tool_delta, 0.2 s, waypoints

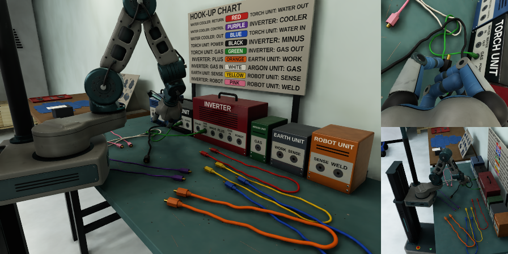R -116 293 1057, -21 74 64, 95 0 31, 18, tips 0 -15 155, -14 0 124, 0 22 160, 24 0 96. Base. Camera 391, -1 28 96, 100 2 0

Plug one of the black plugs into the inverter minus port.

R517525527460499544486t500506497i499500498m500488495r500500503 B500500500
